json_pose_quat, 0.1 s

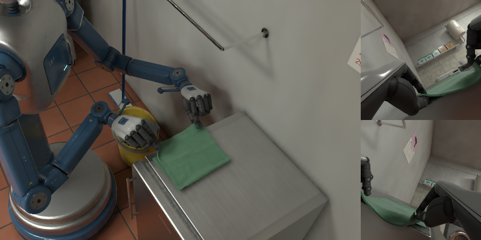R 591 -90 895, 80 -23 -56, 45 -38 81, 0, tips 18 60 176, 24 73 178, 9 63 89, -14 60 80, -31 60 73. L 739 68 887, 44 -71 -55, -38 40 -83, 0, tips 22 -43 176, 26 -64 176, 9 -62 95, -14 -59 85, -30 -57 77. Camera 846 -1044 2176, -11 65 -75, 98 22 4
{"right": {"position": [0.591, -0.090, 0.895], "rotation": [0.339, 0.765, 0.439, 0.327], "gripper": 0.000, "thumb": [0.018, 0.060, 0.176], "index": [0.024, 0.073, 0.178], "middle": [0.009, 0.063, 0.089], "ring": [-0.014, 0.060, 0.080], "little": [-0.031, 0.060, 0.073]}, "left": {"position": [0.739, 0.068, 0.887], "rotation": [0.102, -0.287, 0.831, -0.465], "gripper": 0.000, "thumb": [0.022, -0.043, 0.176], "index": [0.026, -0.064, 0.176], "middle": [0.009, -0.062, 0.095], "ring": [-0.014, -0.059, 0.085], "little": [-0.030, -0.057, 0.077]}}

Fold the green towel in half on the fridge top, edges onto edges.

{"right": {"position": [0.591, -0.089, 0.895], "thumb": [0.024, 0.087, 0.165], "index": [0.029, 0.045, 0.166], "ring": [-0.014, 0.061, 0.079]}, "left": {"thumb": [0.023, -0.060, 0.172], "index": [0.028, -0.051, 0.170], "middle": [0.009, -0.063, 0.094], "ring": [-0.015, -0.059, 0.083], "little": [-0.030, -0.058, 0.076]}}
